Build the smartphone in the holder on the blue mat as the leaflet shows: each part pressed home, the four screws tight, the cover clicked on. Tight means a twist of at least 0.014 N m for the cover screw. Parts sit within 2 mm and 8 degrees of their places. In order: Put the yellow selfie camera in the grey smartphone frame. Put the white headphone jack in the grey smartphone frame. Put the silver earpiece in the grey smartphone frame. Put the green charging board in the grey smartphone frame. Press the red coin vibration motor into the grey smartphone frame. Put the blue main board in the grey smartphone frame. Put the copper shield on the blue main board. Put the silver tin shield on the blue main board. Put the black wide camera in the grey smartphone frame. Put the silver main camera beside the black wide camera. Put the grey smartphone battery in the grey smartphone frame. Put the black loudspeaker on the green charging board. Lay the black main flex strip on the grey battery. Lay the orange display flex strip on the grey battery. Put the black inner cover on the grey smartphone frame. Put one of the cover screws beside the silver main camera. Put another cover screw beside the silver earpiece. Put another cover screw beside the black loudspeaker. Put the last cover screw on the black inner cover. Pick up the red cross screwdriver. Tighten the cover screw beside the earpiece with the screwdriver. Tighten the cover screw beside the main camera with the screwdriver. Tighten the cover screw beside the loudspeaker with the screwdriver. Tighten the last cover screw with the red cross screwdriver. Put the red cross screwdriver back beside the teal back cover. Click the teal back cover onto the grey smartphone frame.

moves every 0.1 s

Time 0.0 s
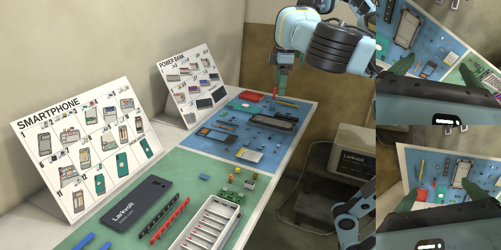C528 R616589557500600500482500402110e678522602 L578595492500600500482500402110e578541415

hold
L500500498
L500500495
L500500489500499500500
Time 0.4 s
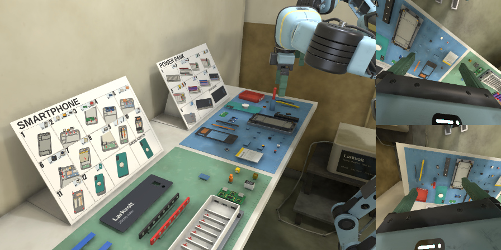C528 R616589558499600500482500402110e678522602 L578595490500600500482500402110e578541414

L500500482
L500500474500498500500
L500501468
L500501463500498500500
